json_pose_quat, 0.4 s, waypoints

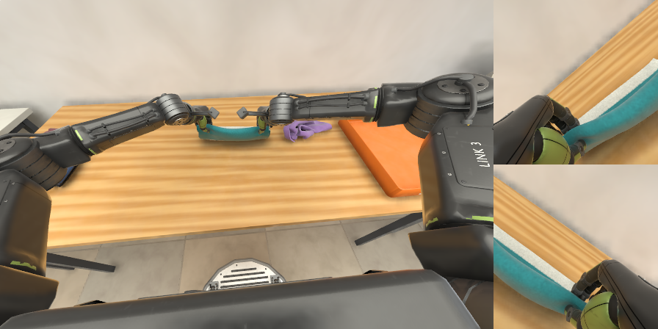R 598 -105 98, 16 7 -98, 99 -2 16, 5, tips 18 40 122, 20 60 125, 4 60 125, -13 56 121, -28 58 109. L 620 102 99, 15 -9 -98, -97 19 -16, 5, tips 17 -41 122, 21 -61 125, 3 -61 125, -13 -57 122, -28 -57 109. Base. Head -5 52. Camera 99 -7 526, 61 -5 -79, -9 -100 0
{"right": {"position": [0.598, -0.105, 0.098], "rotation": [0.033, 0.709, 0.700, 0.081], "gripper": 0.005, "thumb": [0.018, 0.040, 0.122], "index": [0.020, 0.060, 0.125], "middle": [0.004, 0.060, 0.125], "ring": [-0.013, 0.056, 0.121], "little": [-0.028, 0.058, 0.109]}, "left": {"position": [0.620, 0.102, 0.099], "rotation": [0.030, -0.631, 0.771, -0.082], "gripper": 0.005, "thumb": [0.017, -0.041, 0.122], "index": [0.021, -0.061, 0.125], "middle": [0.003, -0.061, 0.125], "ring": [-0.013, -0.057, 0.122], "little": [-0.028, -0.057, 0.109]}, "base": [0.000, 0.000, 0.000], "head": [-0.089, 0.906]}

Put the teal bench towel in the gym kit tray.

{"right": {"position": [0.611, -0.111, 0.156], "rotation": [0.007, 0.701, 0.711, 0.056], "gripper": 0.000, "thumb": [0.017, 0.052, 0.117], "index": [0.020, 0.050, 0.122], "middle": [0.005, 0.056, 0.124], "little": [-0.028, 0.057, 0.109]}, "left": {"position": [0.628, 0.096, 0.156], "rotation": [0.008, -0.643, 0.764, -0.054], "gripper": 0.000, "thumb": [0.017, -0.052, 0.118], "index": [0.020, -0.050, 0.121], "middle": [0.004, -0.057, 0.124], "ring": [-0.013, -0.056, 0.121]}}
